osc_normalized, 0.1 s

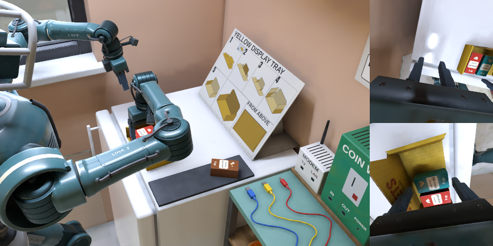R 449 15 65, 0 0 -100, -99 17 0, 93. L 484 238 136, 17 -4 -98, -17 -98 1, 35. Base. Camera -17 -833 893, 46 63 -63, 81 -58 1

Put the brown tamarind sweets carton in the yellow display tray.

[-0.027, -0.104, 0.037, 0.005, -0.005, -0.055, -0.69, 0.000, 0.000, 0.000, 0.000, 0.000, 0.000, 0.36, 0.000, 0.000, 0.000]
